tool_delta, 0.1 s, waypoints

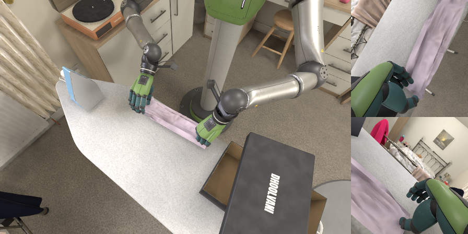R -146 667 397, -12 93 -35, -30 -37 -88, 48, tips 14 15 124, 21 78 125, 4 78 125, -13 79 122, -28 80 109. L 115 665 278, 28 95 15, 85 -31 43, 29, tips 15 -25 124, 21 -68 125, 4 -70 125, -13 -69 122, -28 -71 109. Camera 1588, -2 89 46, 100 2 0

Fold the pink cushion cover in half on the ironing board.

R499497506503500499501t500500500m500500500r500500500l500500500 L499497509501500500499t500500500i500501500m500500500r500500500l500500500
